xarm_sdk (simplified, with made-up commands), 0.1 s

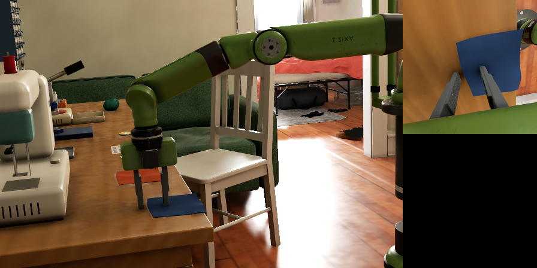R 585 -55 765, -1 0 -100, -100 2 1, 42. Camera 688 1108 1152, -18 -96 -20, -98 19 -6
arm.set_servo_cartesian([584.9, -54.9, 764.5, 179.2, 0.0, -91.1])
arm.set_gripper_position(340)

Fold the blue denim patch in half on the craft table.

arm.set_servo_cartesian([584.8, -54.9, 758.0, 179.2, 0.0, -91.0])
